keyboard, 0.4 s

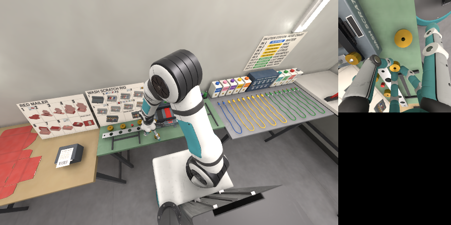R -148 774 385, -9 99 7, -86 -4 -51, 22, tips 0 -18 146, 99 -32 140, 12 16 146, -12 15 146, -98 -32 141. Base. Head -14 54. Camera 837, 0 81 58, 100 0 0

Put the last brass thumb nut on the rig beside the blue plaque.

> d47 r44 w29 e3 x15 index -2 1 1
